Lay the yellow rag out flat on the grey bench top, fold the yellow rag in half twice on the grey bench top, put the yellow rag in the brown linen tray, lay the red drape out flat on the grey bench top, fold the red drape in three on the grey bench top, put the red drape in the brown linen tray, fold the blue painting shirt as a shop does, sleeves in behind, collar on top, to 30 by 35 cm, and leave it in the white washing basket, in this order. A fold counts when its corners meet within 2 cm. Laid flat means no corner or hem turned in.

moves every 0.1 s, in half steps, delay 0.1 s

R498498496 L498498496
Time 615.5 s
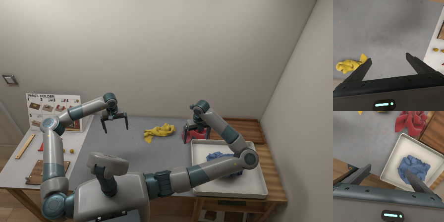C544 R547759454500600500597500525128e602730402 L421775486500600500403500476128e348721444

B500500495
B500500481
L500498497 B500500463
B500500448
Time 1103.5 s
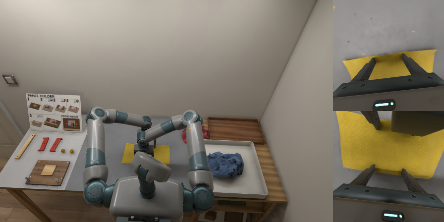C544 R466833462500600500600500496098e539723461 L469834495500600499600500496098e402723465

hold
hold
R501508499500500500490 L500508497500500500490
R501508499500500500490 L500508497500500500490
R501506499500500500492 L500508497500500500496
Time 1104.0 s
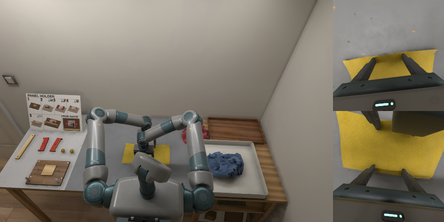C544 R466833462500600500600500496091e539723461 L469834495500600499600500496088e402723465

hold
L500506497
hold
R503504497
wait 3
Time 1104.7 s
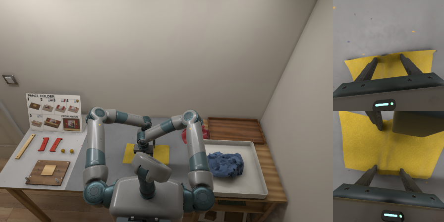C544 R466833462500600500600500496084e539723461 L469834495500600499600500496084e403723465

R501506499500500500490 L500506497500500500490
R501506499500500500490 L500506497500500500490
R501506499500500500496 L500506497499500499496
hold
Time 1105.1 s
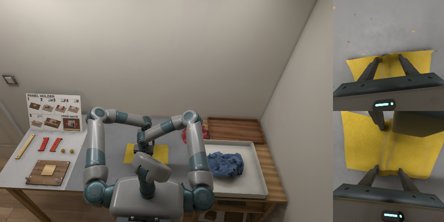C544 R466833462500600500600500496071e539723461 L469834495500600499600500496071e402723465

R503504497500500500497 L500506497500500500497
L500506497500500500500
hold
hold
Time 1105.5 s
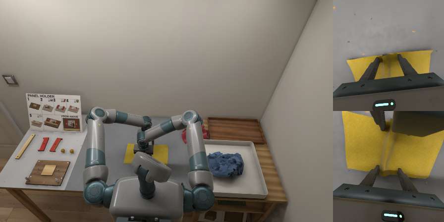C544 R466833462500600500600500496068e539723461 L469834495500600499600500496068e402723465

R503506497500500500490 L500506497500500500490
R503506497500500500490 L500506497500500500490
R501506499500500500497 L500506497500500500497
hold
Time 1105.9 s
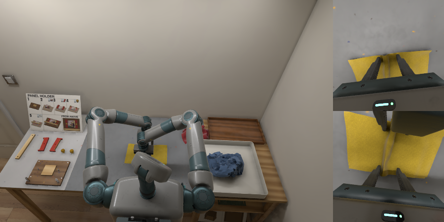C544 R466833462500600500600500496058e539723461 L469834495500600499600500496058e402723465

hold
L500508497
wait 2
R501506499499500501490 L500508497499500499490
hold
L500506497
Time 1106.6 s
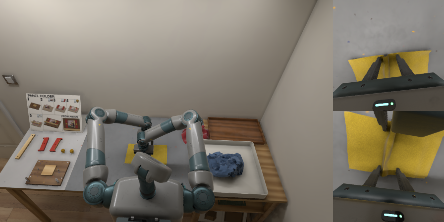C544 R466833462500600500600500496056e539723461 L469834495500600499600500496055e402723465

R500506497500500500500
L500506497500500500500
hold
L500508497
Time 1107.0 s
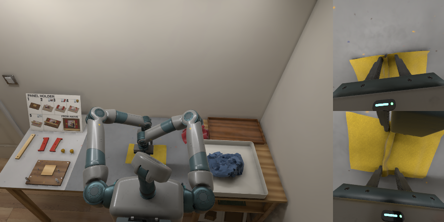C544 R466833462500600500600500495046e539723461 L469833495500600499600500496046e402723465

hold
hold
R503506497500500500490 L500508497500500500490
L500506497
hold
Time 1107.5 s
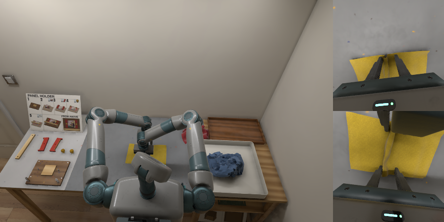C544 R466833462500600500600500495036e539723461 L469834495500600499600500496037e402723465

hold
L500508497
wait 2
R501506496500500500492 L500508497500500500490
L500506497
hold
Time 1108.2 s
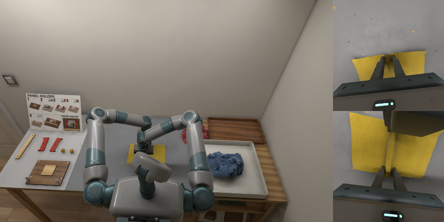C544 R466833462500600500600500495029e539723461 L469833495500600499600500496028e402723465

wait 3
R501506499499498501490 L500508497500500500492
L500506497
hold
hold
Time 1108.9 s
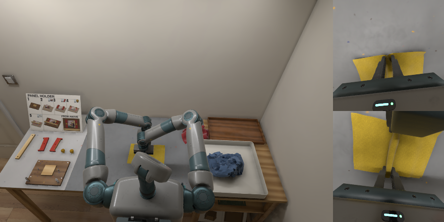C544 R466833462500600500600500496020e540723461 L469833495500600499600499495020e402723465

hold
R501506496
hold
R501506496500500500503
hold
R501506499500500500497
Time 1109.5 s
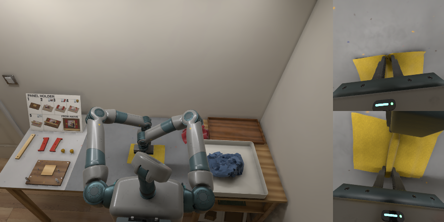C544 R466833462500600500600500496023e540723461 L469833495501600499600499495020e402723465

hold
hold
R501506496500500500490 L498506496499500501490
L498506496499500501490
